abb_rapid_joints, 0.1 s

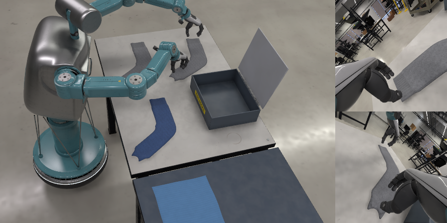R joints 108 8 -86 71 -106 61 -153, 645 55 51, 0 0 -100, 77 63 0, 44, tips 15 17 124, 21 76 125, 4 77 125. L joints -56 147 56 52 101 -47 28, 758 356 50, 0 0 -100, -99 -15 0, 46, tips 15 -16 124, 21 -77 126, 4 -78 125. Torso joints 155. Base. Camera 419 -1426 1379, 9 66 -75, 100 -6 6
T_ROB_R: MoveAbsJ [107.9,8.5,-85.7,71.4,-105.8,61.3,-153.0], vmax, fine, tool0;
T_ROB_R: g_MoveTo 44.2;
T_ROB_R: Set_thumb [15.4,17.1,124.2];
T_ROB_R: Set_index [20.9,76.0,125.0];
T_ROB_R: Set_middle [4.3,76.6,125.1];
T_ROB_L: MoveAbsJ [-56.1,146.7,55.6,51.6,100.6,-47.1,27.6], vmax, fine, tool0;
T_ROB_L: g_MoveTo 46.4;
T_ROB_L: Set_thumb [15.2,-16.0,124.2];
T_ROB_L: Set_index [20.9,-77.1,125.5];
T_ROB_L: Set_middle [4.3,-77.7,125.2];
Set_torso [154.7];
Set_base [0.0,0.0,0.0];

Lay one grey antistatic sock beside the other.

T_ROB_R: MoveAbsJ [107.0,8.5,-86.2,71.6,-106.6,60.4,-152.6], vmax, fine, tool0;
T_ROB_R: g_MoveTo 43.8;
T_ROB_R: Set_thumb [15.4,16.9,124.0];
T_ROB_R: Set_index [20.9,76.1,125.0];
T_ROB_R: Set_middle [4.3,76.7,125.1];
T_ROB_L: MoveAbsJ [-57.1,146.8,55.4,51.5,100.4,-45.9,28.0], vmax, fine, tool0;
T_ROB_L: g_MoveTo 47.5;
T_ROB_L: Set_thumb [15.4,-15.7,124.2];
T_ROB_L: Set_index [20.9,-77.3,125.5];
T_ROB_L: Set_middle [4.3,-77.9,125.3];
Set_base [0.0,-0.1,0.0];
